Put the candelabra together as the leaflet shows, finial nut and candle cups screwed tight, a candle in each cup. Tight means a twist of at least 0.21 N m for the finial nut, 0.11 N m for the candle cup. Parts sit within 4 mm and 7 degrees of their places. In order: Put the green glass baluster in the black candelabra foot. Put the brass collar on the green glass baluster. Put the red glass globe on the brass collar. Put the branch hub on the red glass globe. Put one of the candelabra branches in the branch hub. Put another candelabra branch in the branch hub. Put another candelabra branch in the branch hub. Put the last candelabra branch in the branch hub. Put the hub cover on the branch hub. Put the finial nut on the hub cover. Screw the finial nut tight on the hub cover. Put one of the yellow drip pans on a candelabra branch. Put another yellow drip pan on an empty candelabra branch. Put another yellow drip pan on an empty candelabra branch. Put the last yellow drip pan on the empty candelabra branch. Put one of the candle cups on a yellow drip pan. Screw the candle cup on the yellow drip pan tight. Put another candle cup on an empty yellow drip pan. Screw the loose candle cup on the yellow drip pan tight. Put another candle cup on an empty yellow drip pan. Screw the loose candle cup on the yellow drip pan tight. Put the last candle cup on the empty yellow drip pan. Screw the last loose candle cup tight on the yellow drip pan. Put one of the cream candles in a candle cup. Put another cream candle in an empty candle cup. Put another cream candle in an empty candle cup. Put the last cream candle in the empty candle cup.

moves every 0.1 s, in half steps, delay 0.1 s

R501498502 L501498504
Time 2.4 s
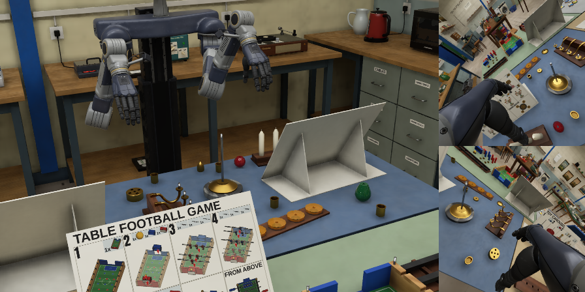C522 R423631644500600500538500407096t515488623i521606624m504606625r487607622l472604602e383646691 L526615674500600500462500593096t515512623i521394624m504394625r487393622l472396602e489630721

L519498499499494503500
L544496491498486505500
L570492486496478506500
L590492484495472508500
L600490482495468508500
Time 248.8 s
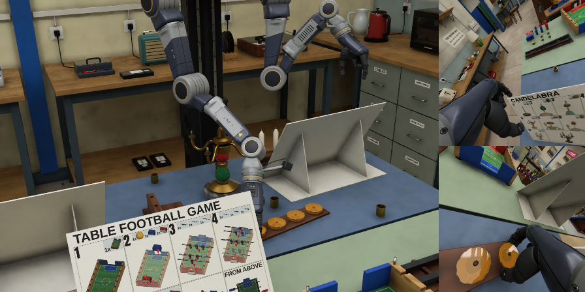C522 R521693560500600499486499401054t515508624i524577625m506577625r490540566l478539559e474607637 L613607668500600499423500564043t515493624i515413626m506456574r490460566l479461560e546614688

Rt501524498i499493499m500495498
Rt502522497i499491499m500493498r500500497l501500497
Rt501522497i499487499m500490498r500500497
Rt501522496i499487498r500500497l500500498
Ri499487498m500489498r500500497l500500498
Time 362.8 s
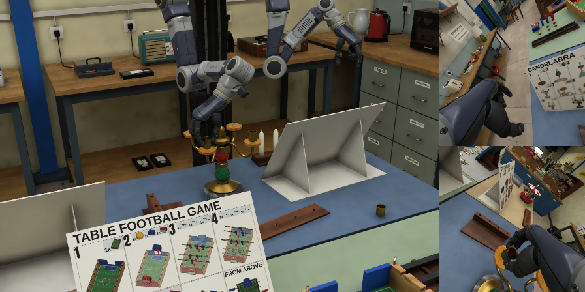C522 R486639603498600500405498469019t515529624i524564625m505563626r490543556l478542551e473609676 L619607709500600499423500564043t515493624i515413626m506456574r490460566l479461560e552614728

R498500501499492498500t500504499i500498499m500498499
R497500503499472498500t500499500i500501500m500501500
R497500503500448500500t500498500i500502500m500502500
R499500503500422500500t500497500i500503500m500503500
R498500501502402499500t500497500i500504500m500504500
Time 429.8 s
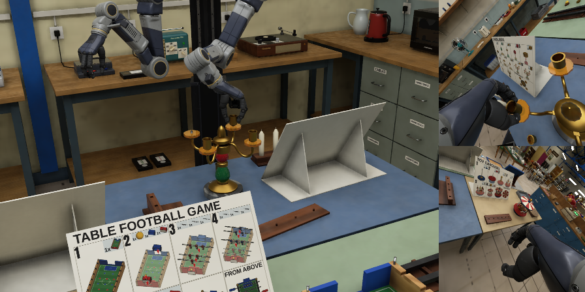C522 R384607698500600500452500412043t515517624i524576625m507576625r490541566l479539559e432615750 L508640654501600501401501487023t514473625i524435626m506436625r490460566l479460559e499599726

Lt502481495i499507498m500508497l501500497
Li499507498m500508497r500500497
L503498503500510500500i499508498m500509497r500500497l501499498
L503500503500532500500r500500497l500500498
L503500501500556500500r500500497l500500498
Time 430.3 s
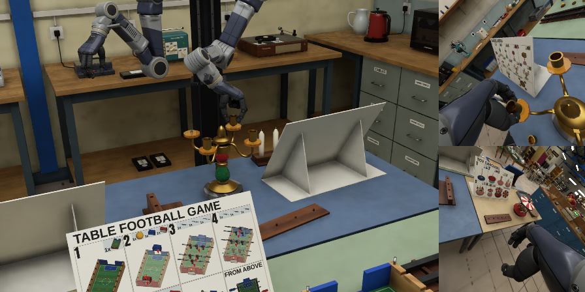C522 R384607698500600500452500412043t515517624i524576625m507576625r490541566l479539559e432615750 L508640654501600501400501494020t515471624i524435625m506437625r490460561l479460556e499600727

L504500500499580503500
L504500500499596503500t500483495r500499497l500499498e562546566
L503500501498600501500
L503500501500600500500
L503500501500602500500m500508497r500499499l500499498
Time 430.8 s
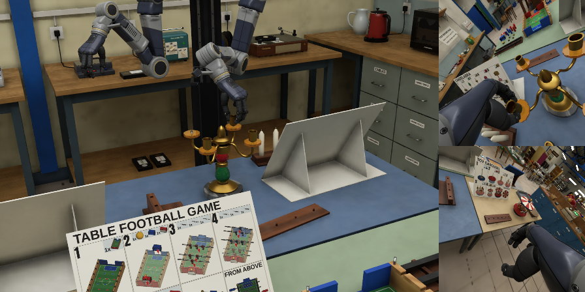C522 R384607698500600500452500412043t515517624i524576625m507576625r490541566l479539559e432615750 L509640654500600500421500561020t516471625i524436625m506437625r490459558l479459553e514610742

L501500502501602502500
L501500502501600502500
L501500502499600503500r499499499
L501500502499598503500
L499500503498598501500e510500477
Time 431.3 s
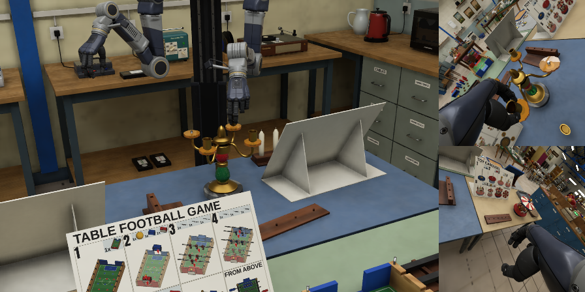C522 R384607698500600500452500412043t515517624i524576625m507576625r490541566l479539559e432615750 L509640653500600501514499599020t516471624i524436625m506437625r490458556l478458551e529615750

L499500503500600500500
L501500502501600502500
L499500503501602502500
L500500504499602503500
L500500504499602503500
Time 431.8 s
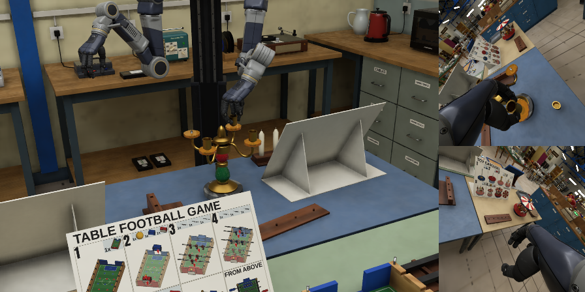C522 R384607698500600500452500412043t515517624i524576625m507576625r490541566l479539559e432615750 L508640653500600501588500547020t516471624i524436625m506437625r490458556l478458551e528613736

L500500504501594502500
L501500504500576500500t499483495r500499500
L501500504500552500500
L501500504500526500500
hold
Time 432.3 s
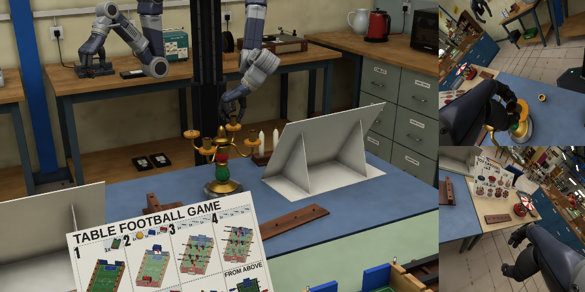C522 R384607698500600500452500412043t515517624i524576625m507576625r490541566l479539559e432615750 L508640653499600501598501479020t514471624i524436625m506437625r490457556l478458551e528606717

hold
L501500504
Lt500490497i499504499m500505498
L501500504500498500500t500498500i500501500m500501500
L501500504500488500500t500501500i500499500m500499500
L501500502500468500500t500502500i500497500m500498500
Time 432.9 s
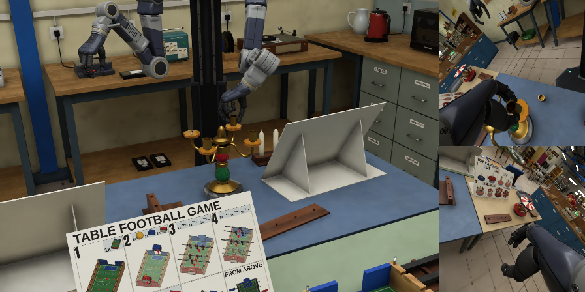C522 R384607698500600500452500412043t515517624i524576625m507576625r490541566l479539559e432615750 L508640654499600501598501479021t514472624i524435625m506436626r490457556l478458551e528605717

L501500502500448500500t501503500i500496500m500497500
L501498502499426498500t501503500i500496500m500496500
L501498502499410498500i500498500
L501498504500406500500m500497500r500501504l500501501
L501498502500404500500l501502505
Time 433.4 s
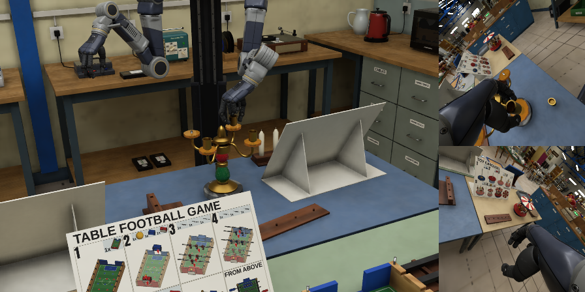C522 R384607698500600500452500412043t515517624i524576625m507576625r490541566l479539559e432615750 L508640654500600501591500542030t514476625i524431625m506431626r490457556l478458551e528611731

L501500502499404498500r500503504l500501504
L501500502499406498500r500501505l500501503
L499498503498406501500t501500500r500501505l501502503
L499500503498404501500r500500504
L501500502499404498500m500501500l501501502
